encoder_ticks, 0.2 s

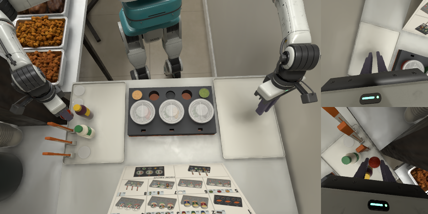R joints 114 73 -113 94 87 -88 81, 462 -492 112, 8 -15 -98, -88 -48 0, 44. L joints 106 18 -112 42 -75 77 -149, 694 239 167, 26 4 -97, 15 -99 0, 16. Torso joints 357. Camera 762 -165 807, -29 7 -96, 30 95 -2
3342,2883,764,3117,3035,1049,2967,44,3254,2254,774,2525,1195,2928,348,16,357

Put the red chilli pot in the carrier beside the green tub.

3396,2865,794,3100,3061,968,2957,42,3254,2254,774,2525,1195,2928,348,16,357
